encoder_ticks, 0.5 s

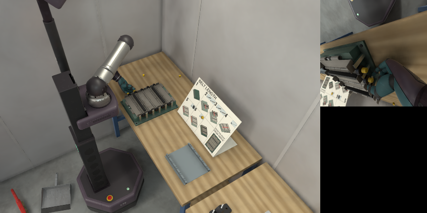R joints -36 78 31 97 -82 85 -4, 352 179 54, 58 -82 2, -1 -3 -100, 16, tips 15 25 125, 15 68 125, 7 43 72, -10 40 64, -22 40 58. Torso joints 826. Base. Camera -173 -1131 1488, 32 57 -75, 87 -49 1
1639,2937,2406,3154,1114,3021,2004,16,15,25,125,15,68,125,7,43,72,-10,40,64,-22,40,58,826,0,0,2048

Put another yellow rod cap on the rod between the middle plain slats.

1647,2927,2444,3112,1118,3013,1982,15,15,26,125,15,67,125,7,43,73,-10,40,66,-22,39,59,826,0,0,2048
